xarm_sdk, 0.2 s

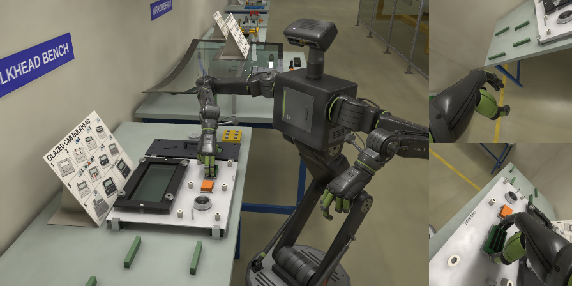R 402 -146 68, 0 -1 -100, 66 75 -1, 64, tips 15 6 125, 24 86 126, 6 86 126, -10 43 56, -22 42 51. L 376 454 197, 0 0 -100, -98 18 0, 44, tips 15 -17 124, 23 -76 126, 6 -76 125, -10 -40 66, -22 -39 59. Base. Camera 1151 1029 846, -49 -76 -43, -83 55 -1
right.set_servo_cartesian([401.9, -145.8, 67.8, -179.6, 0.1, 138.5])
right.set_gripper_position(571)
right.move_thumb(15.0, 6.4, 124.5)
right.move_index(24.2, 85.8, 125.6)
right.move_middle(6.1, 85.9, 125.6)
right.move_ring(-10.4, 43.1, 55.6)
right.move_little(-22.0, 41.7, 50.7)
left.set_servo_cartesian([375.6, 453.7, 197.1, -179.7, -0.1, -100.4])
left.set_gripper_position(392)
left.move_thumb(14.8, -16.8, 124.5)
left.move_index(23.3, -76.0, 125.8)
left.move_middle(6.5, -76.1, 125.5)
left.move_ring(-10.0, -40.3, 65.9)
left.move_little(-21.6, -39.4, 59.4)
base.move(0.0, 0.0, 0.0)

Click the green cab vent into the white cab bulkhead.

right.set_servo_cartesian([401.9, -145.8, 68.9, -179.8, 0.1, 138.5])
right.set_gripper_position(439)
right.move_thumb(15.3, 31.3, 122.5)
right.move_index(23.6, 74.4, 125.1)
right.move_middle(5.6, 74.7, 123.8)
right.move_ring(-10.2, 42.6, 55.6)
right.move_little(-21.4, 41.2, 51.6)
left.set_servo_cartesian([375.6, 453.8, 197.1, -179.8, -0.1, -100.4])
left.set_gripper_position(394)
left.move_thumb(15.2, -16.5, 124.5)
left.move_middle(6.5, -76.2, 125.5)
left.move_ring(-10.1, -40.1, 65.1)
left.move_little(-21.4, -39.5, 59.5)
base.move(0.1, 0.0, 0.0)
